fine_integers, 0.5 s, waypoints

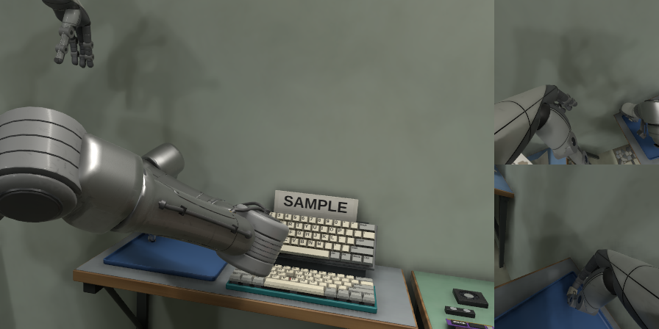R 696 -219 21, 0 0 -100, 96 28 0, 4, tips 16 36 134, 17 65 135, 7 47 76, -11 44 68. L 584 -68 441, 0 0 -100, -100 0 0, 104, tips 9 10 133, 25 -112 135, 6 -113 135, -11 -113 131. Base. Camera -398 -496 407, 98 4 -17, 5 -100 6
69568,-21880,2087,-18811,-25128,37,400,1615,3596,13413,1684,6488,13503,709,4745,7615,-1090,4390,6790,58375,-6758,44133,-22214,22213,46,10370,877,992,13309,2492,-11246,13485,649,-11257,13531,-1138,-11316,13132,0,0,0

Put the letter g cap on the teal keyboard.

69587,-21909,3932,-18814,-25132,33,133,1603,3830,13321,1694,6316,13457,698,4724,7648,-1090,4390,6748,58367,-6755,44143,-22218,22216,56,10370,877,992,13309,2492,-11246,13485,649,-11257,13531,-1139,-11316,13132,-8,6,0
